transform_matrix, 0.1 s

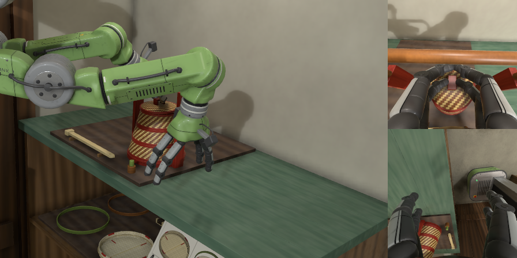R 427 -391 930, 2 21 -98, -100 9 0, 126, tips 18 -74 147, 18 74 147, -18 74 147, -18 -74 147. L 625 -84 1009, 76 0 -65, 0 -100 0, 0, tips 19 8 144, 18 -4 143, -18 -14 147, -18 14 146. Base. Camera -326 -1183 1405, 67 67 -33, 72 -68 8
right matrix: -0.085 -0.996 0.020 0.427 -0.974 0.087 0.209 -0.391 -0.210 -0.001 -0.978 0.930; gripper: 0.126; thumb: 0.018 -0.074 0.147; index: 0.018 0.074 0.147; middle: -0.018 0.074 0.147; ring: -0.018 -0.074 0.147
left matrix: 0.652 -0.004 0.758 0.625 -0.002 -1.000 -0.002 -0.084 0.758 0.000 -0.652 1.009; gripper: 0.000; thumb: 0.019 0.008 0.144; index: 0.018 -0.004 0.143; middle: -0.018 -0.014 0.147; ring: -0.018 0.014 0.146
base: 0.000 0.000 0.000

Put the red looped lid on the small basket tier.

right matrix: -0.085 -0.996 0.019 0.427 -0.974 0.087 0.209 -0.391 -0.210 0.000 -0.978 0.930
left matrix: 0.664 -0.004 0.748 0.627 -0.006 -1.000 0.001 -0.084 0.748 -0.005 -0.664 1.007; thumb: 0.019 0.007 0.143; index: 0.018 -0.002 0.142; middle: -0.018 -0.003 0.142; ring: -0.018 0.003 0.142
